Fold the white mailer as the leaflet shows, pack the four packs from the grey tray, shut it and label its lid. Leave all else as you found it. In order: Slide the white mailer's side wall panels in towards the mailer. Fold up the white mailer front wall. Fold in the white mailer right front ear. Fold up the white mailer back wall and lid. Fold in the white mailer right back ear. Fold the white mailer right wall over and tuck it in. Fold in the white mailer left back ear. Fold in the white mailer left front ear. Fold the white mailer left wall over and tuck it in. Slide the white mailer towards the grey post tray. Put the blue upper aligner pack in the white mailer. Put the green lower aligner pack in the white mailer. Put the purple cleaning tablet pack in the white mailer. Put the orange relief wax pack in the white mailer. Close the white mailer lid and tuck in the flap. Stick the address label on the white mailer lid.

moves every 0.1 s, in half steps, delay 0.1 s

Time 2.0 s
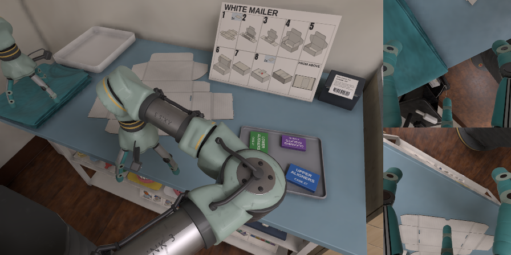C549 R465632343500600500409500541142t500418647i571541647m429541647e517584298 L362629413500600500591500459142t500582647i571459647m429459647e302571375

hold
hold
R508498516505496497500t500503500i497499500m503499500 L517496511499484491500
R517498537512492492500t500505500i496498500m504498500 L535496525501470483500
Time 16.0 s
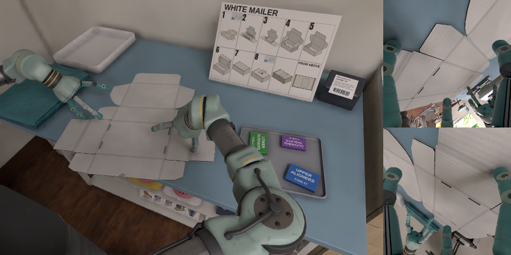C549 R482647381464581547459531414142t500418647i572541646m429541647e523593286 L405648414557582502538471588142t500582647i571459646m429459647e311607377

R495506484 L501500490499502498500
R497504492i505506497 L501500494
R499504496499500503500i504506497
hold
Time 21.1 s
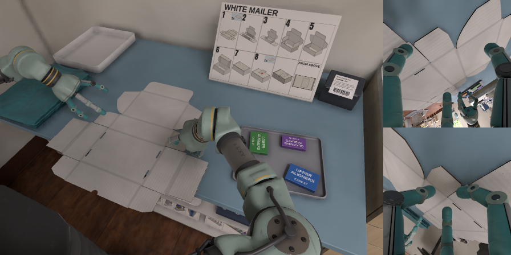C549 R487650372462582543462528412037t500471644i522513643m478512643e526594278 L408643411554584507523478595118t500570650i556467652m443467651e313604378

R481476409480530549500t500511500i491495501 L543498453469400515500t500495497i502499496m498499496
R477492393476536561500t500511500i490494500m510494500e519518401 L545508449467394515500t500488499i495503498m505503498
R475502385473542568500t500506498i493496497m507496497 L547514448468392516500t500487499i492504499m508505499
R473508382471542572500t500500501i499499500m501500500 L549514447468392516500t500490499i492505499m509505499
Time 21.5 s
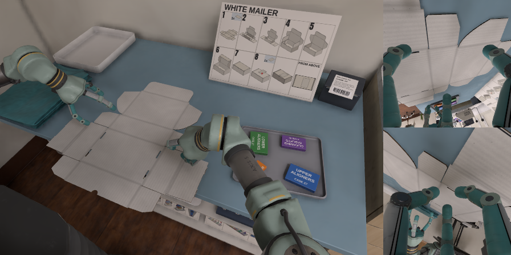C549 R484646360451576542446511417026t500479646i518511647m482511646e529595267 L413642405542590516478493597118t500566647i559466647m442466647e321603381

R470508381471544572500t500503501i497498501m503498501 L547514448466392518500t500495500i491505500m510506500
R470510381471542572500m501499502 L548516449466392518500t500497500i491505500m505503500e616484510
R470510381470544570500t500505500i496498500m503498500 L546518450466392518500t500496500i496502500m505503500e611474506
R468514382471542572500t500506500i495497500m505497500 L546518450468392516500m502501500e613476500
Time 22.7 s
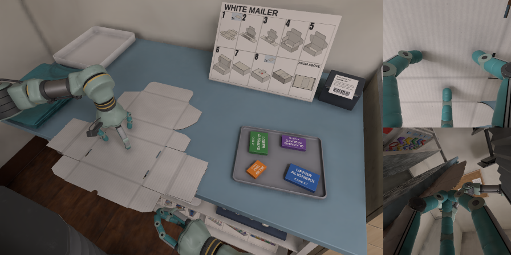C549 R470665317420509559461417460000t500493648i506504648m493504648e524613230 L431659386500600500401500490087t500552646i544474647m456474646e361607379

R383556544527510552500t500527482i468481471m532482472 L494516499m499499501
R370522557524510540500t500526482m531482472
R361498562518508527500t500526482 Li501498501m499499501
R359486566514506517500i469481472m530482473
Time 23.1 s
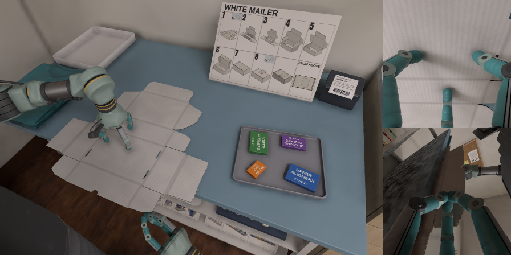C549 R453676324426473562487415448000t500495647i505504647m495504647e508644241 L431659386501600500401501489086t500552646i545475646m456475646e361608379

R361480565 Lt500500501m499498501
R373470557498502504500 Li501497501
R405442534474500498500t500525483
R439418509451498491500 Lm498498501
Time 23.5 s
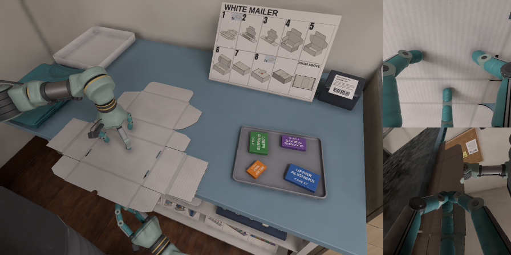C549 R435674333429466562491417445000t500495647i505504647m494504647e501651246 L431659386501600500401501489086t500551647i545475646m456475646e361607379

R471402495434496486500 Lt500501500
R488398493425496484500 Li501497501
R499402506423496481500t500525483i470481473m530483474
R507410522421496478500 Li501496502m499499501
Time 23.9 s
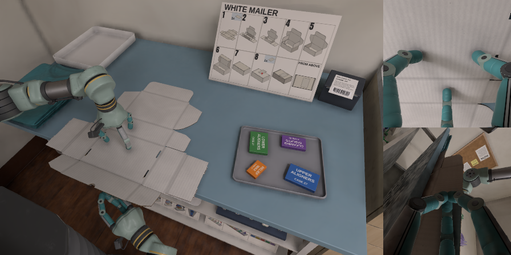C549 R427662334428488568488405470000t500495647i505504647m494503647e509643242 L431659386500600499401500489087t500552646i544475646m455474647e361607379

R517420541423496474500e579376592
R525430560424494468500m529483474e567374621
R532448575434490462500e548378638
R534464581442484455500e527386647 Li502497501m501500500
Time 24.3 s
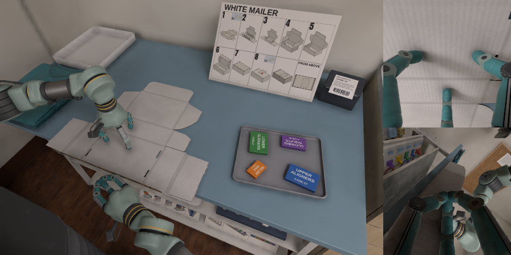C549 R430650341428527564476404513000t500495647i505504647m495504647e522622257 L431659386501600500401501489088t500552647i544473647m454473647e361608379

R532480585450476446500e509390656 Li503497501
R531494587454472441500e491394661
R529512584457474438500
R526524579460478435500 Li503497501
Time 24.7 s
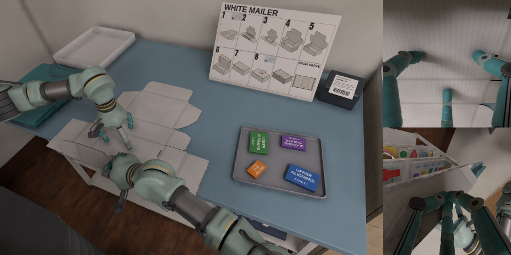C549 R434648351432556547453417532000t500495647i505504647m495504647e523611273 L431659386501600500401501489089t500552647i544474647m454473647e361608379

R518524560469486449500 Lm502501501
R511516536484494468500m529482474 Lt500499500
R502498503503504501500t500525482i469481471m530482472 Li504498501
R494488473523512531500 Lm504502500
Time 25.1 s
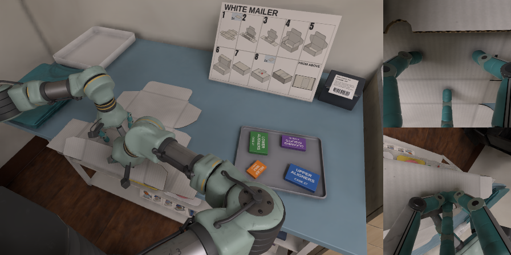C549 R437651358448581528429441539000t500496646i505504647m495504647e518599293 L431659386502600500401502489089t500551647i543472647m453473647e361608379

R489480443535520553500
R486474416543522562500 Li506500500
R495476393542520556500 Lm504502500
R506482379539514544500 Lm504502500
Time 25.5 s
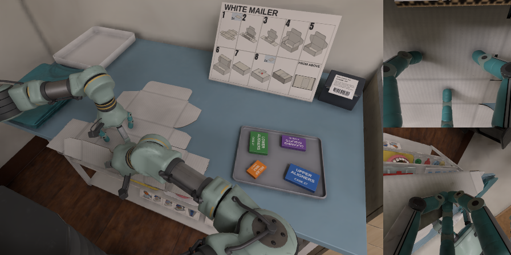C549 R435649353435564542446423535000t500496646i505504647m495504647e523607279 L431659387501600500401501488088t500552647i544473647m454473647e361608379

R529488380519498518500 Lm505502500
R547492390499482491500 Li506500501
R569496405482468469500 Lm505503500
R583502415473460458500
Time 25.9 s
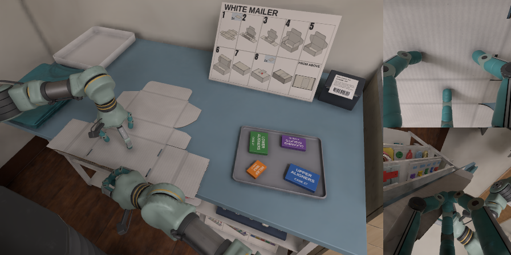C549 R440646333428549549457413525000t500495646i505504647m495504647e529605252 L431659387501600500401501488088t500552646i544473646m455474646e361608379

R598514424474458460500 Li506501501
R609528436479462468500 Lm505503501
R592528454487472480500
R562520474 Li507501501
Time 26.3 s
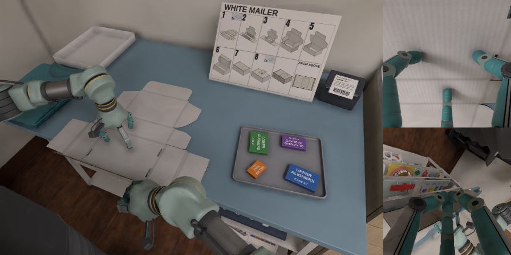C549 R452648322432567529438426525000t500495646i505504647m495504647e530597247 L431659387501600500401501488088t500552646i544473646m455474646e361607379

hold
hold
hold
hold
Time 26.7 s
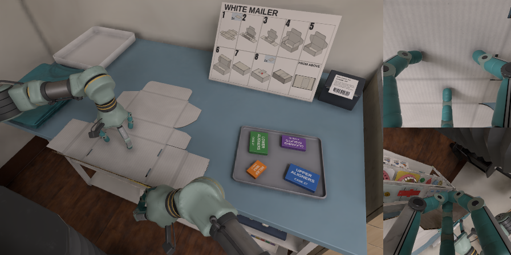C549 R460651318433570523433429523000t500495646i505504647m495504647e530596243 L431659387501600501401501488088t500552647i544474646m455474647e361608379

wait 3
R498500504 Li507501501
hold
R498500504 Lt500498500i508501501
hold
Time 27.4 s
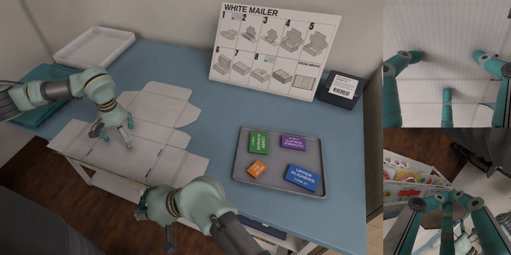C549 R460651319433571523433429523000t500495646i505504647m495504647e530596244 L431659387501600501401501488088t500552647i544474646m455474647e361608379

hold
R503518508500496500500
R512532518500494500500
R529522541498492494500 Lt500498501
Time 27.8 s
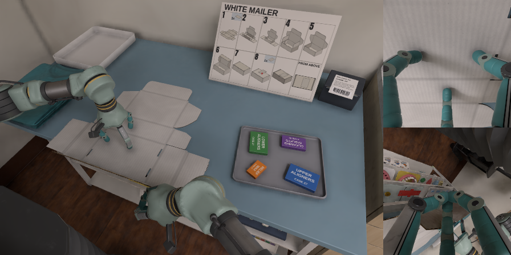C549 R461653320433571522433429522000t500495646i505504647m495504647e530597245 L431659387501600501401501488088t500552646i545474646m455474647e361608379

R544494564496492486500
R544466589496492479500
R532452603494492476500 Li507502501
R504448612494492473500e486466636 Lt500498500m504502500
